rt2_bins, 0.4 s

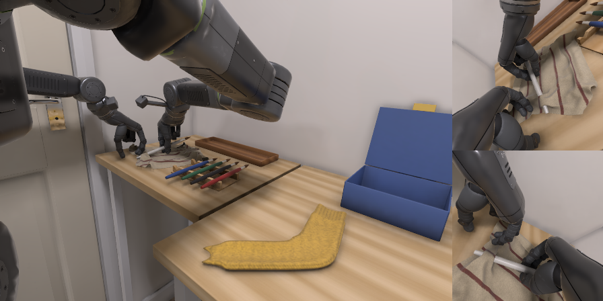R 578 -277 20, 0 0 -100, 96 28 0, 0, tips 15 41 124, 23 54 125, 6 52 125, -9 40 65, -21 39 59. L 570 -164 16, -1 3 -100, -57 82 3, 38, tips 15 -20 125, 24 -73 125, 6 -74 125, -10 -40 66, -22 -39 60. Base. Camera -242 -285 273, 93 -22 -30, -22 -97 3

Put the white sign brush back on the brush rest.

0 129 127 128 128 128 128 255 128 130 128 127 126 128 128 126 128 128 128 126 128 128 126 128 128 128 128 128 128 150 128 128 128 128 128 128 128 128 128 128 128 128 128 128 128 128 128 128
